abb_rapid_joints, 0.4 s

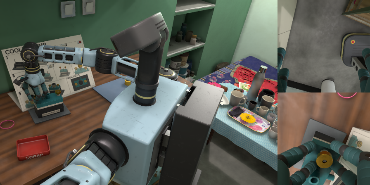R joints 89 12 -83 49 -96 94 -138, 609 -109 114, 1 0 -100, 100 -9 1, 21, tips 18 -19 131, 19 18 131, -19 18 131, -19 -19 131. L joints 30 119 -26 111 -64 88 -83, 337 472 221, 0 0 -100, 0 -100 0, 112, tips 19 66 131, 19 -66 131, -19 -66 131, -19 66 131. Torso joints 632. Base. Camera -160 576 811, 32 -78 -55, -89 -44 11
T_ROB_R: MoveAbsJ [88.6,12.1,-83.0,48.5,-95.8,93.6,-138.5], vmax, fine, tool0;
T_ROB_R: g_MoveTo 20.5;
T_ROB_R: Set_thumb [18.2,-18.8,130.8];
T_ROB_R: Set_index [18.6,17.9,130.7];
T_ROB_R: Set_middle [-18.6,18.3,130.9];
T_ROB_R: Set_ring [-18.6,-18.8,130.7];
T_ROB_L: MoveAbsJ [30.3,119.5,-25.8,111.2,-63.7,88.0,-83.4], vmax, fine, tool0;
T_ROB_L: g_MoveTo 111.7;
T_ROB_L: Set_thumb [18.6,66.1,131.0];
T_ROB_L: Set_index [18.6,-66.1,131.0];
T_ROB_L: Set_middle [-18.6,-66.1,131.0];
T_ROB_L: Set_ring [-18.6,66.1,131.0];
Set_torso [632.2];
Set_base [0.0,0.0,0.0];

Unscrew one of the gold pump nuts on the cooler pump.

T_ROB_R: MoveAbsJ [88.6,10.5,-82.7,47.6,-96.4,93.8,-108.8], vmax, fine, tool0;
T_ROB_R: g_MoveTo 21.0;
T_ROB_R: Set_thumb [18.1,-18.9,130.6];
T_ROB_R: Set_index [18.6,18.3,130.8];
T_ROB_R: Set_middle [-18.6,18.4,130.7];
T_ROB_R: Set_ring [-18.6,-19.4,130.5];
T_ROB_L: MoveAbsJ [30.5,119.5,-26.0,111.2,-63.7,87.9,-83.6], vmax, fine, tool0;
